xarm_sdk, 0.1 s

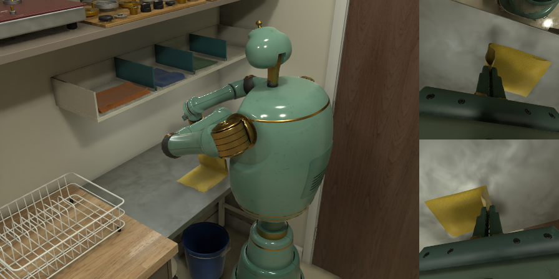R 449 -113 970, -8 -14 -99, 3 -99 14, 4. L 337 -113 969, 11 -13 -98, -3 99 -14, 4. Base. Camera -610 1185 1919, 54 -69 -48, -79 -61 -1
right.set_servo_cartesian([449.3, -113.1, 970.1, 172.2, 4.9, 1.2])
right.set_gripper_position(32)
left.set_servo_cartesian([336.9, -112.8, 968.6, -172.0, 6.1, -177.3])
left.set_gripper_position(28)
base.move(0.0, 0.0, 0.0)

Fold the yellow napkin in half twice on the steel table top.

right.set_servo_cartesian([449.2, -124.3, 970.6, 172.1, 4.9, 1.2])
right.set_gripper_position(15)
left.set_servo_cartesian([336.3, -123.1, 968.2, -171.9, 6.2, -177.3])
left.set_gripper_position(10)
base.move(0.0, 9.7, -0.1)
